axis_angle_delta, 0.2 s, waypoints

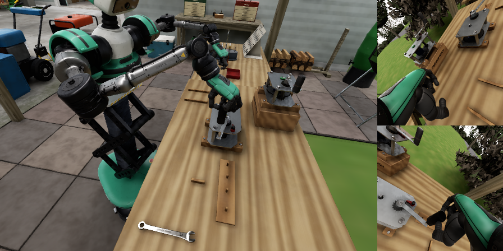R 616 -163 1097, 0 0 -100, 99 15 0, 13, tips 18 27 106, 17 65 108, 7 45 62, -10 42 56, -22 42 51. L 445 375 1023, 0 0 -100, -94 34 0, 21, tips 17 -22 107, 17 -72 108, 6 -44 74, -10 -40 66, -22 -39 59. Base. Camera 707 -695 1447, -29 73 -62, 91 41 5

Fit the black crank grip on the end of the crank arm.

right position: 0.2 -0.2 -0.2; rotation: 0.81 0.59 0.00 0.5; gripper: 0.0; thumb: 0.0 0.6 -0.3; index: 0.1 -0.9 -0.4; middle: 0.0 -0.1 0.0; ring: 0.0 0.0 0.0; little: 0.0 0.0 0.0
left position: 0.0 0.0 0.0; gripper: 2.1; thumb: 0.0 0.0 0.0; index: 0.0 0.1 0.0; middle: 0.0 0.0 0.0; ring: 0.0 0.0 0.0; little: 0.0 0.0 -0.1
